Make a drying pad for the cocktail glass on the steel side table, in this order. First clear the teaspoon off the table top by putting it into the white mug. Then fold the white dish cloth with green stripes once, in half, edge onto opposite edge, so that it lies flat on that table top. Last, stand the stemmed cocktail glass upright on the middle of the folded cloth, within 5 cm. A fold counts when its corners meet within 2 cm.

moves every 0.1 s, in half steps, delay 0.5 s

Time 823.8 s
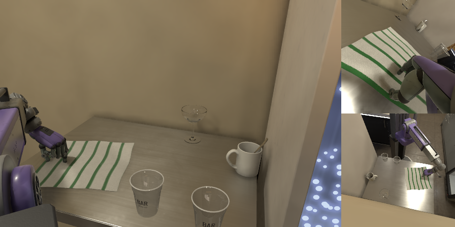C523 R398628449496600500600504496024t515518622i515577622m506536587r491531578l481533570e382573424

hold
Rt500502500i500497500
R502504499t500506500i500494500
Rt500509500i500491499
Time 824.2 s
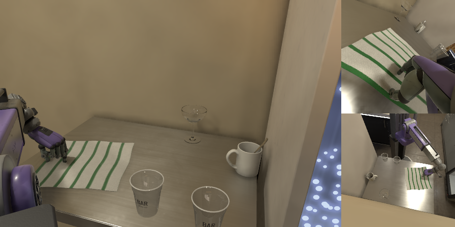C523 R398628449497600500600503496023t515518622i515577623m506536587r491531578l481533570e381574424

Rt500511500i500488499
Rt500510500i501488499
Rt500510500i501491499
R503502500i501496500
Rt502516495i502486496m500499497r500499497l501499498
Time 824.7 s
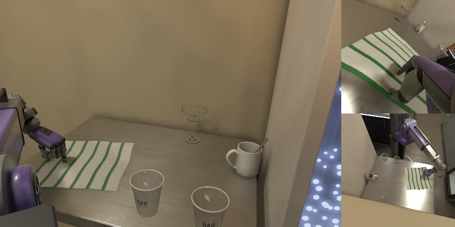C523 R398628449498600500600502496019t515521622i515574623m506536587r491531578l481533570e381574424

Rt504527487i505473489m500498496r501499496l502499496
Rt500498501i500501500m500501500r501500500l501500501
R502500499t500499500i500498499m500501501r500500501
R502502499t501511496i502486495m500500498r500500498l501500500
